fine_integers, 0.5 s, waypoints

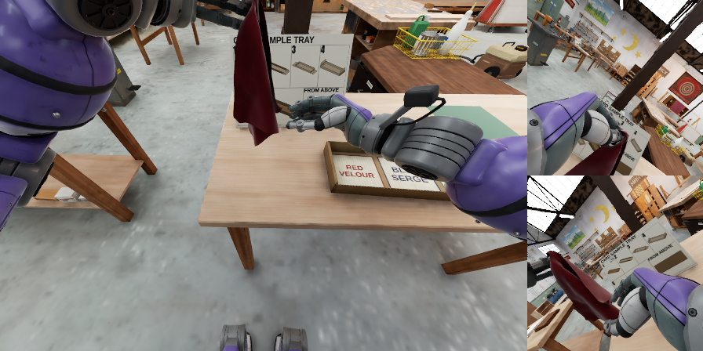R 488 -46 1067, 14 95 -28, 99 -15 -1, 34, tips 15 23 124, 21 71 125, 4 72 125, -12 71 121. L 564 49 1223, 48 -82 -31, -87 -50 0, 0, tips 16 -45 124, 22 -53 126, 6 -42 123, -12 -47 122. Base. Camera 171 3 1274, 62 3 -78, 4 -100 0
48814,-4634,106735,-15481,-13172,-11461,3382,1486,2268,12445,2101,7132,12508,365,7167,12505,-1203,7145,12137,56391,4859,122344,18680,-10780,13537,0,1627,-4517,12425,2220,-5331,12649,582,-4230,12302,-1228,-4733,12189,0,0,0

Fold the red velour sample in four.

50637,-6320,107410,-16136,-12371,-12369,3370,1468,2247,12447,2098,7088,12489,366,7098,12550,-1206,7142,12141,56392,4854,122408,18677,-10774,13549,0,1912,-7662,10761,1886,-3079,11604,482,-3701,12046,-1227,-4728,12190,0,1,0
